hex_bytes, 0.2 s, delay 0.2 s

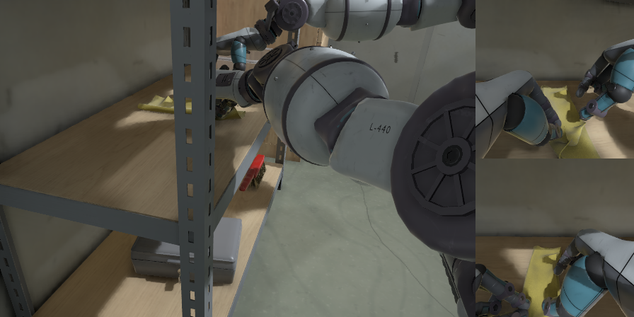R -48 248 874, -30 85 -45, -87 -5 49, 28, tips 21 25 153, 22 92 155, 9 55 93. L -41 283 803, -9 76 64, 96 24 -14, 0, tips 21 -49 154, 25 -64 155, 9 -55 81. Camera 757, 2 45 89, 100 -4 0

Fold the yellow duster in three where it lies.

81B706831867833830B04800800800800800800800800800800800800800800800FEF800800800800800800800800800
